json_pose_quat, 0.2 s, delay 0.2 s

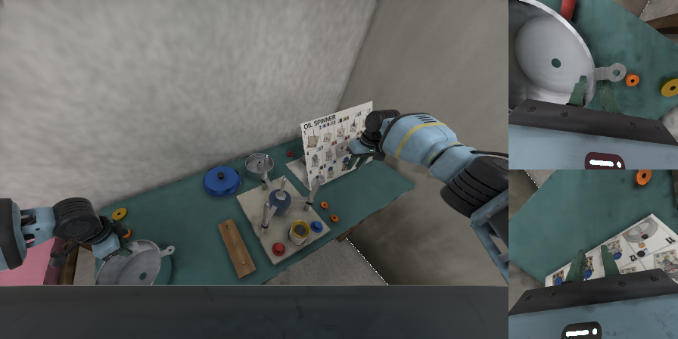R 625 -410 130, 0 -1 -100, -12 99 -1, 29. L 325 409 67, 0 0 -100, 76 65 0, 26. Base. Camera 146 0 633, 67 0 -74, 0 -100 0
{"right": {"position": [0.625, -0.410, 0.130], "rotation": [0.001, -0.061, 0.998, -0.004], "gripper": 0.029}, "left": {"position": [0.325, 0.409, 0.067], "rotation": [0.002, -0.421, -0.907, 0.000], "gripper": 0.026}, "base": [0.000, 0.000, 0.000]}

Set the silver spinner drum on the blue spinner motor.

{"left": {"position": [0.325, 0.409, 0.061]}}
